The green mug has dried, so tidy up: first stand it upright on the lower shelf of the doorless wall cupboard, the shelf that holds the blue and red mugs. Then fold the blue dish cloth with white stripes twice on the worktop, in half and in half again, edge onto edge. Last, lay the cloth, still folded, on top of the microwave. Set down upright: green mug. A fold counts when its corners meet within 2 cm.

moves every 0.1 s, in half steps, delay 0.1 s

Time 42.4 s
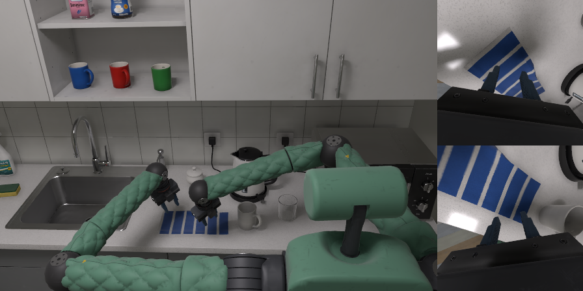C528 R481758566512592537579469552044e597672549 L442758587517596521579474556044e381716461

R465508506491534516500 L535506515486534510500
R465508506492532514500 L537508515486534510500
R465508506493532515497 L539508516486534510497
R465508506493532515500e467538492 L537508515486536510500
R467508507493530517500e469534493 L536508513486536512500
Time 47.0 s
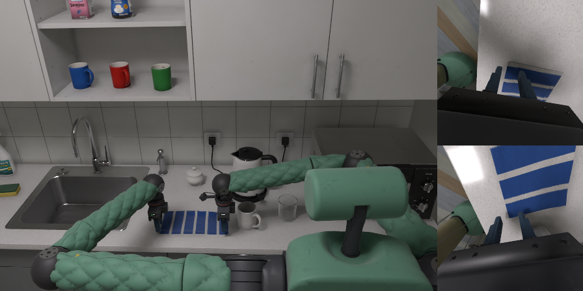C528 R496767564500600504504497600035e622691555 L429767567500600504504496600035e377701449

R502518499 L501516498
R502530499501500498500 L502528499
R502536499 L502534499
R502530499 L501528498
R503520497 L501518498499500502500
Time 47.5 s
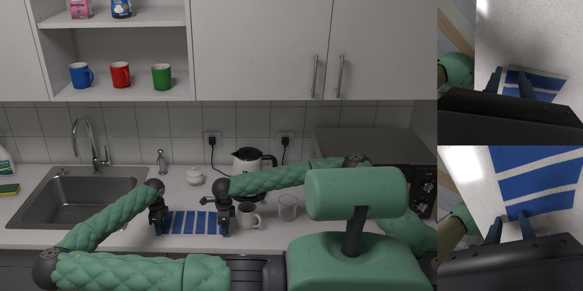C528 R496773564501600504504496600035e621695555 L429773567500600504504496600035e378702450

R503506497 L503506497
L503504497
hold
hold
R502504499498500499465 L501502498498500499465
hold
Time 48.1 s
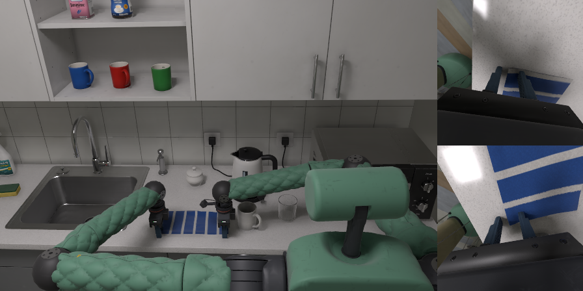C528 R496775564501600504504496600035e620696555 L429775567500600504504496600035e378703450

hold
L503504497
hold
hold
hold
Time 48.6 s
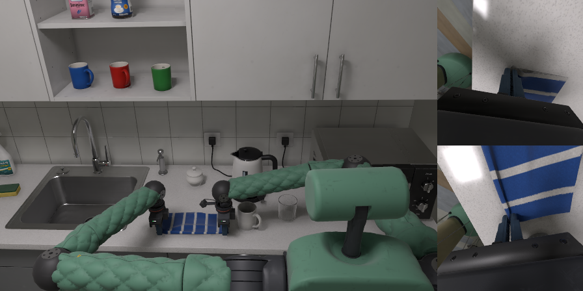C528 R496775565501600504504496600005e620696555 L429775567500600503504497600003e378703451

hold
R504494501500500500500 L502494501500500500500
R504480507502500501500e494492500 L502480507502500499500
R504456520504500501500e496474499 L502456520504500499500
R504432528508500500500 L502430528508500500500
R507416533508500500500 L503416532508500500500
R506410535510500501500 L502410536511500499500
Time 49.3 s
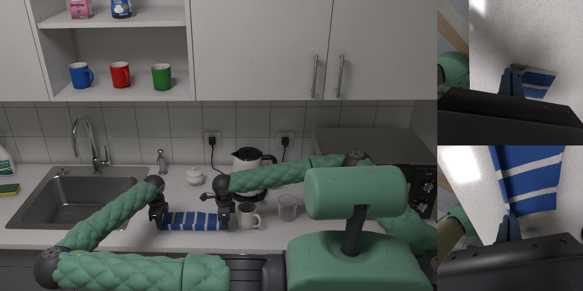C528 R496768569500600507504493600002e621690555 L429768571500600506504494600002e378703452

R506410542510500501500e493456496 L503410545513500500500
R504414547513500500500e487452494 L502414549513500500500
R505420558515500498500e485456493 L503420557515500500500
R505424566519500499500e483458493 L503424566518500501500
R506438571519500499500 L506436571519500499500e517528555
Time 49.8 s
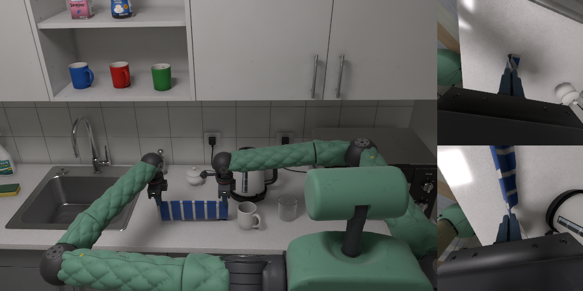C528 R497746581500599516504484599002e623677554 L429746583501599517504483599002e380706458

R508450571519500499500 L503448572519500499500
R506466569517500499500 L504466568516500501500
R505480566515500498500 L506480564515500500500
R505490552511500499500 L503488551510500501500
R505494533508500500500 L500492534508500500500
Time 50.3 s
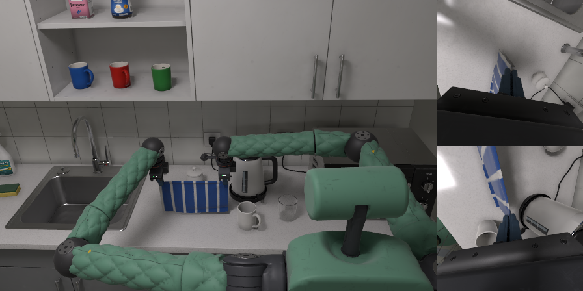C528 R498735600501595531504469595002e621670553 L430735602502595531504469595002e384712471

R504494514 L502494513
R504496501 L502494501
L501494496
hold
hold
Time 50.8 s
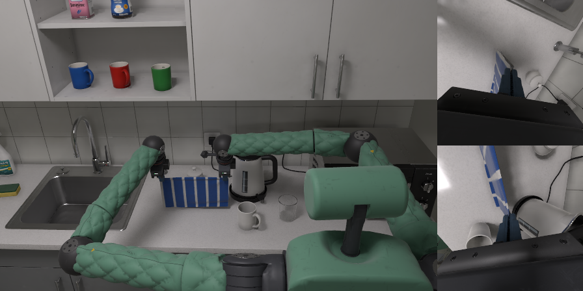C528 R498734604500594534504466594002e621670553 L430734607502594534504466594002e385714474

R502498499
hold
hold
hold
hold
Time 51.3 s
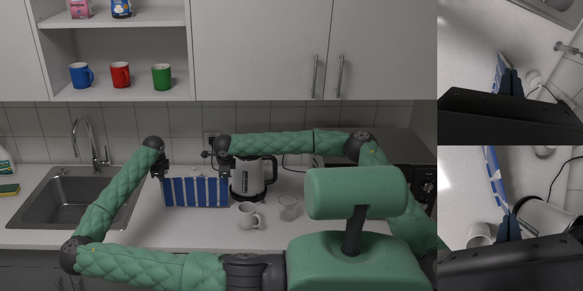C528 R498735605500594534504466594002e621670553 L430735607502594534504466594002e385714474

hold
hold
hold
hold
hold
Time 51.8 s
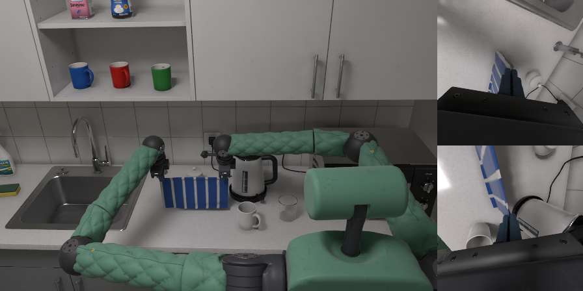C528 R498734605500594534504466594002e621670553 L430735607502594534504466594002e385714474

hold
hold
hold
hold
hold
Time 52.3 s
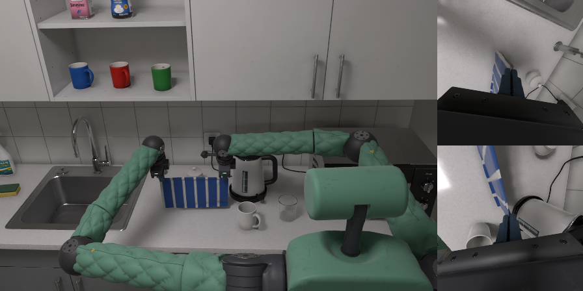C528 R498734605500594534504466594002e621670553 L430735607502594534504466594002e385714474

hold
hold
hold
hold
hold
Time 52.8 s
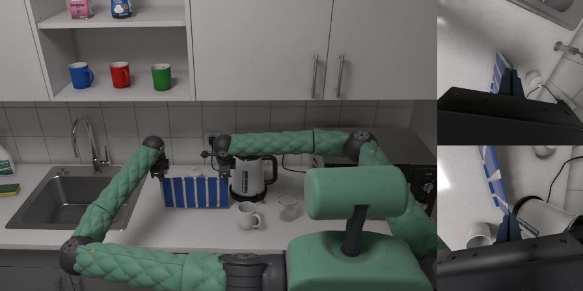C528 R498734605500594534504466594002e621670553 L430735607502594534504466594002e385714474

hold
hold
hold
hold
hold
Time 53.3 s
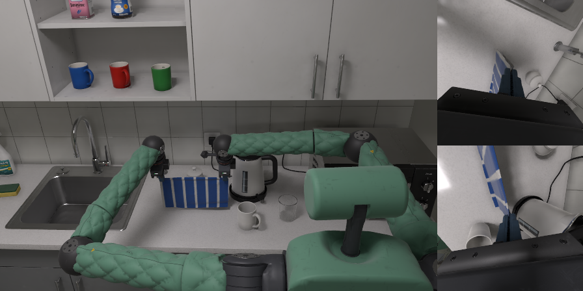C528 R498734605500594534504466594002e621670553 L430735607502594534504466594002e385714474

hold
hold
hold
hold
hold
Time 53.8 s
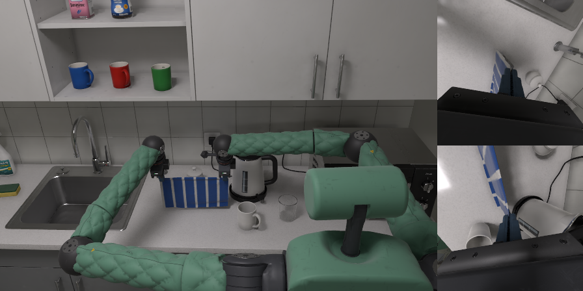C528 R498734605500594534504466594002e621670553 L430735607502594534504466594002e385714474

hold
hold
hold
R500496485498500499500e479508500 L500496485498500501500
R497496468494502500500e479508500 L497496470495500503500
R493496441490502499500e479510500 L490494445491500502500
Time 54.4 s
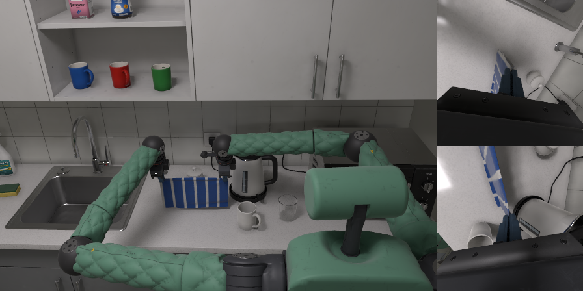C528 R498735603501595533504467594002e621669553 L430735605502595532504467594002e385714473

R489496419485500500500e481514501 L488492423485500502500
R487496406483500501500e479516502 L486492410481500501500
R487494406481502501500e479518502 L487494406481502501500
R485496404479502500500e477520501 L485494406481502501500
R485496404479502500500e475520501 L485496406480502502500
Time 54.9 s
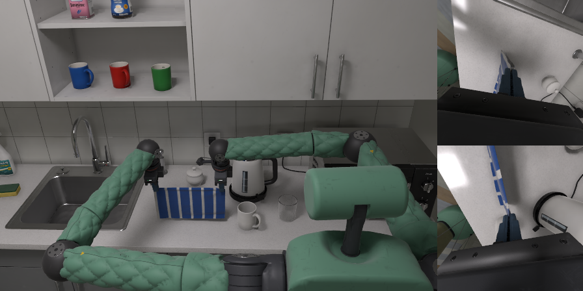C528 R494734582500598519505481598002e620669553 L426734585501598520505480598002e380705461

R485498404479502500500 L485494406479502502500
R485498406479502500500 L484494407479500502500
R485504406477500501500 L484500409477500501500
R485512418475500501500e470544503 L485510420473502500500
R492530464473500500500e474554505 L492528464470502501500
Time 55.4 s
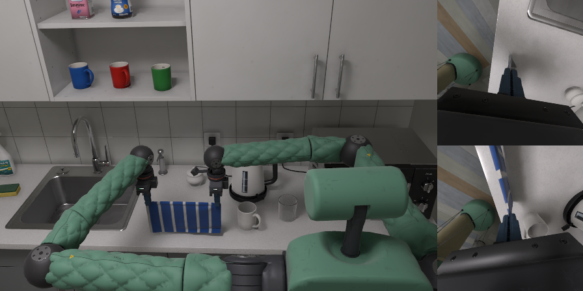C528 R490735558500600501506499600002e617674553 L421734562499600501506499600002e377694445

R500546515473502500500 L498544514472500502500
R506554550474502503500 L504554547474500503500
R505552558479500502500 L504552556479500502500
R507546559483500501500 L505544558482500503500
R507542559483500501500e471552498 L505540560484500504500e522550565
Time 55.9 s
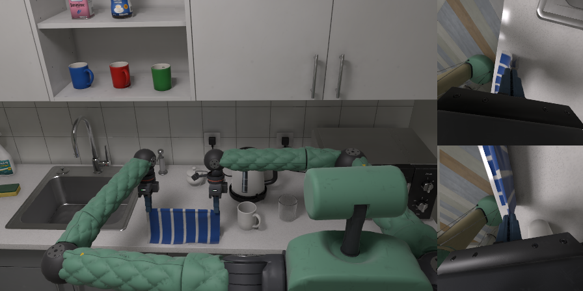C528 R489747565499598479506521597002e615689555 L421747569499598479506521598002e380706459

R508540563485500502500e466548496 L506538562484500504500e540550602
R509540567485500502500e458548494 L505534566484500504500e544544603
R509542567485500500500 L507542565485500502500e544530597
R507542567487500500500 L504540564487500502500e540506587
R506542556489500501500 L504540556489500503500e541502586
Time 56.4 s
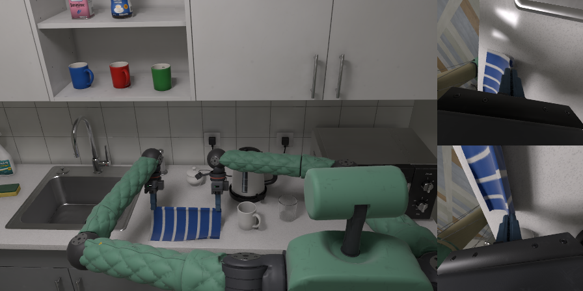C528 R490758582498593464506536593002e611699554 L422758586498593465505536593002e388716481

R507540546489500501500 L505536545491500502500e539508572
R507540538491500502500 L504538537491500502500e538512566
R505538531494500500500 L501536530491500502500e536514555
R505532525494500500500 L503532524e532506554
R505524518496500499514 L503522518496502501514e526496544
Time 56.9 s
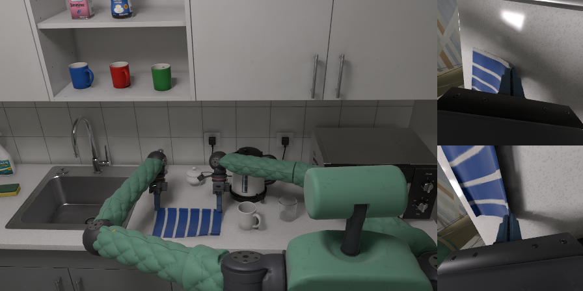C528 R491769593497590456506544590002e603708552 L423769597498590456505544590002e396716496

R505508512498500499500 L502506513e522494536
R505490512502500501520 L501486511502500501520e517490528
R504470514509500498500 L503468511510500501500e507480517
R504456514519500499504 L504456514519500499504e500468508
R505462506528500498500 L502460507528500498500
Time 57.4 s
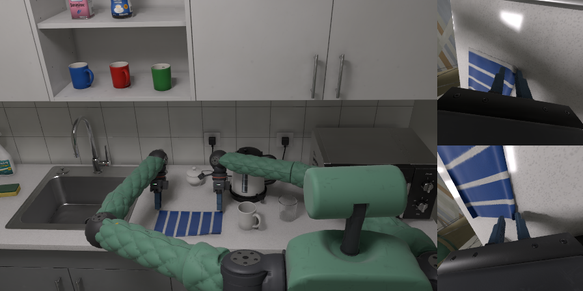C528 R491768598498591458506542591026e600708551 L423768602497591458505542591026e398712500

R503476497534500498505 L503474497534500498505
R499488489539500497500 L501486490539500497500
R501492490539500497503 L502492488539500497500
R501496490532500499500e501472502 L501494490532500497500
R502494492523500501500e496482501 L502496492523500499500
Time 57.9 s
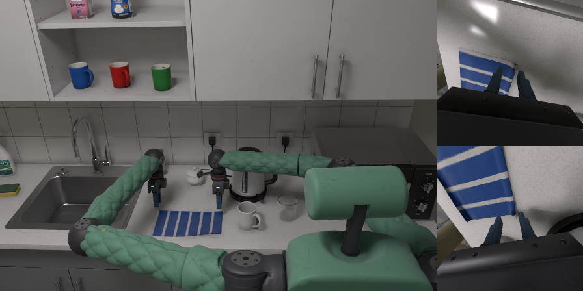C528 R491764597500599489507511599034e608697554 L423764601499599488506512599031e389707486

R504496495513500500500 L503496497513500500500
L503496497504500499506
hold
hold
L501496496500500500497
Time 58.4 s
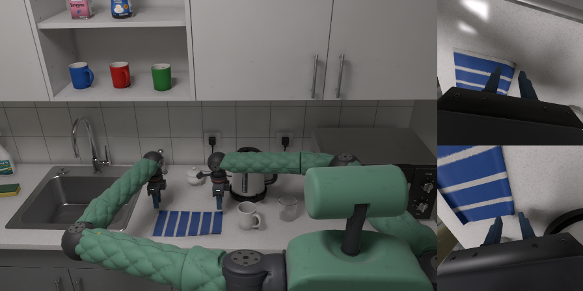C528 R491764596500600496507504600034e610693554 L423764601499600496506504600037e387705481

hold
hold
hold
R501496498
hold
hold
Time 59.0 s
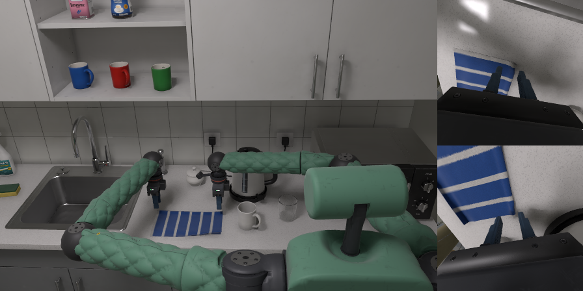C528 R491764596500600496507504600034e610693554 L423764600499600496506504600034e387705480

R502504499502498501505 L502502499502500501505
R502514501502498501508 L504512499502500501509
R501528502 L508530502
R501538504502500501506 L509540505502500499500
R501540504 L507540504
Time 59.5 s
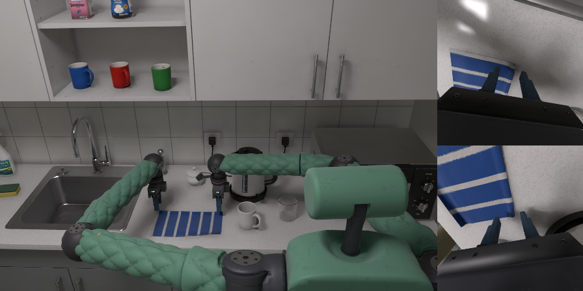C528 R491767597500600497506503600042e610695554 L423767601499600497506503600043e387706481

R500534500 L504530499
R501520498 L505520497
R503514497 L503512497502500501504
hold
hold
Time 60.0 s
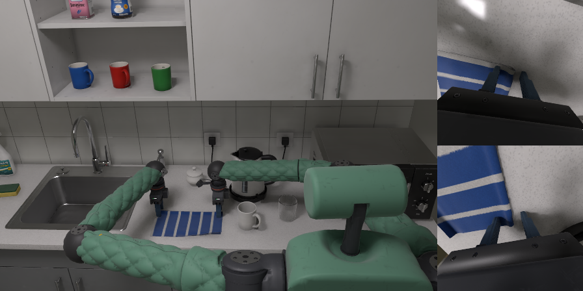C528 R491775598500600497506503600044e609700554 L424775602500600498506502600043e387709481

L502504499500500500497
hold
L501502498
hold
hold
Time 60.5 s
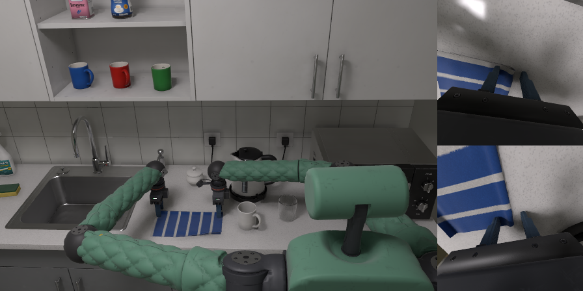C528 R491775598500600497506503600044e609701554 L424775602500600498506502600044e387709482

R503504503e480504496 L501502502
R503504509e478504496 L502502509
R503504511e478514496 L503502511
R503504511 L503502511e511506524
hold
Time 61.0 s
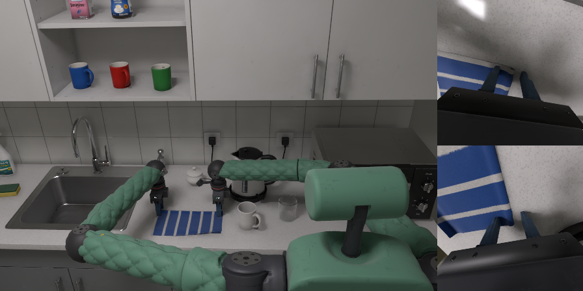C528 R491775599500600497506503600045e608700553 L424775603500600498506502600044e388710483

hold
hold
R504502499508500500500 L502502499504500499500
R504500499513500500460 L502500499509500498460
R502502499510500501460 L502500499509500498460
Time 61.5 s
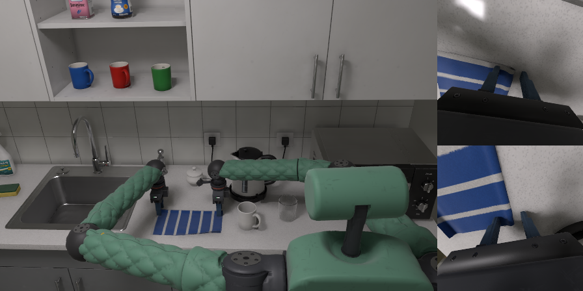C528 R491775600500600499506501600045e608700553 L424775604500600499506501600044e388709484

R502502499504500499460 L502500499504500499460
R504502501502500501490 L502502499502500501471
R504504501502500501495
hold
hold
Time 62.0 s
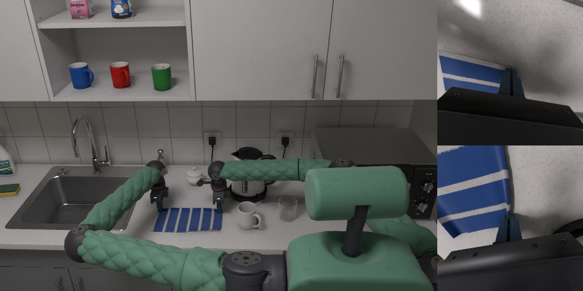C528 R491775600500600502506498600003e609699554 L425775604500600502506498600002e388709482

hold
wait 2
R502492492 L500490492498500499500
R502476486498502499500 L500476485
R503448476496502499500 L501448475498500499500
R505422464494500500500e496470499 L505422464496500501500e499494502
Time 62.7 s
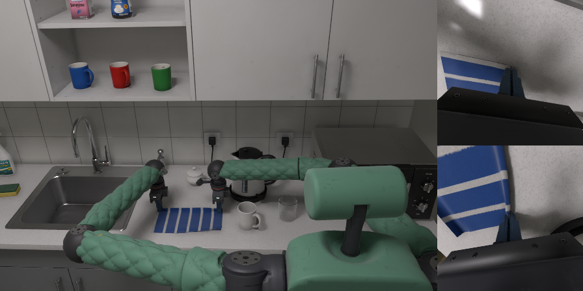C528 R491773599500600502506498600003e609698554 L424773603500600501506499600002e387708481

R505408456494500500500e498464499 L505408456494500500500e495480494
R506404452494500500500e496468499 L506406454494500500500
R506410447494500500500e501472498 L505406449494500500500
R507416444494500500500e501472498 L507414444492502500500
R509424436494502500500e502472499 L509422436
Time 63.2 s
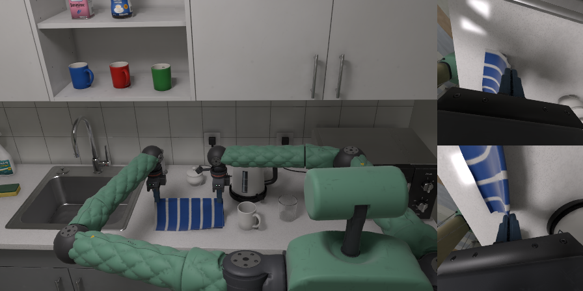C528 R492750587500600497506503600003e614686554 L425750591500600496506504600002e384702474

R512430426494500500500e509474498 L511430428496500501500
R511444422e507478498 L509444423
R508458425e501486498 L508458425496500499500
R503474430e494494498 L504474430
R501486435e490498499 L501484435
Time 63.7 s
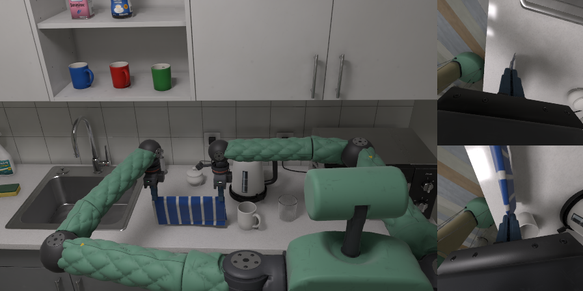C528 R494736569500600494506506600003e620677554 L427736573500600494507506600002e380697461

R501494450 L499492449
R500494465 L500494465
R502496480 L502496480
hold
hold
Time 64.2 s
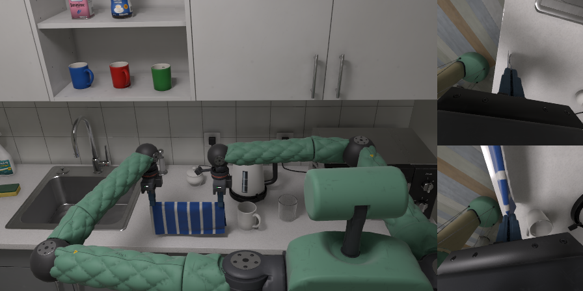C528 R493735559500600494506506600003e620676554 L426735563500600493507507600002e378695452

hold
hold
hold
L503496497
hold
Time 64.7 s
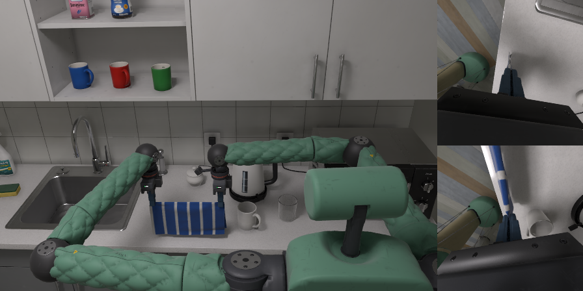C528 R493735559500600494506506600003e620676554 L426735563500600493507507600002e378695451

hold
hold
hold
hold
hold
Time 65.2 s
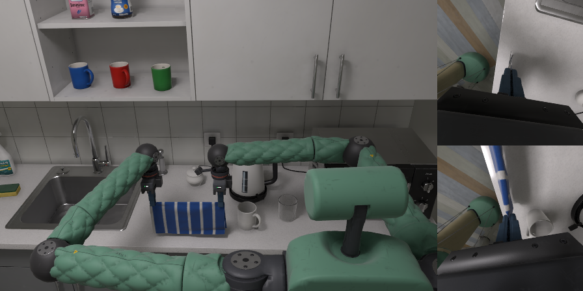C528 R493735559500600494506506600003e620676554 L426735563500600493507507600002e378695451

hold
R500502485498502499500 L502502486499500502500
R500510473496502501500 L502510473496500501500
R500524466489500501500 L500522465491500502500
R500536471482500503500 L501534469485500502500
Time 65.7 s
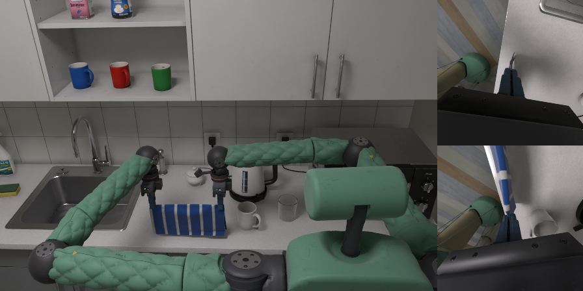C528 R493737556500600492507508599003e620677554 L426737560500600491507509599002e377695450

R503546497477500501500 L502544499478500504500
R505548531474500503500 L503550530474500503500
R505548554474500503500e483562501 L505548554474500503500
R505546560479500502500 L507544561479500502500
R506540562481500501500 L508540563480500502500
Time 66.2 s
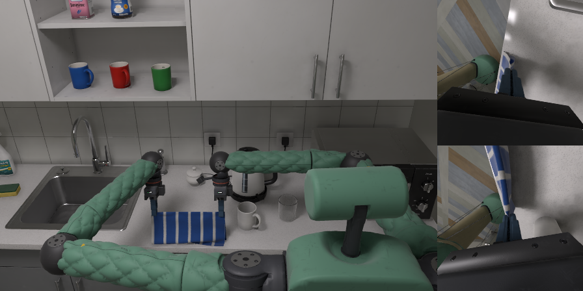C528 R493749562498596471507530595003e620691555 L427749566498596471506529596002e380699461

R507538561483500501500 L506536562482500503500
R506536562482500503500 L506534564483500501500
R508538563485500502500 L506538564483500501500e545526599
R507542559487500502500 L505540558485500502500
R505542552487500500500 L505540552489500503500e543516580
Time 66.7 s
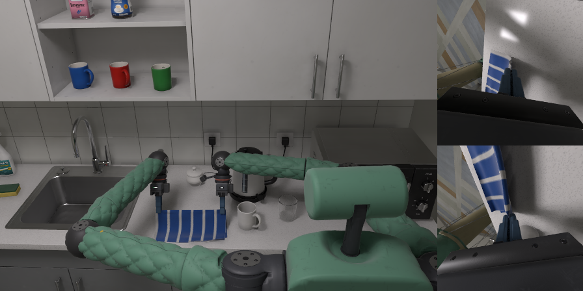C528 R495760579497590456506545589003e615704554 L428761583498589455506545589002e388706484

R504542541489500501500 L504542541491500502500e539512570
R503540530494500500500 L503538532493500502500e536508561
R504534522496500501500 L503532524496500501500e531512549
R504522516498500499514 L505522518498500501514e527508542
R505508512500500500510 L503506511498500501510e524504539
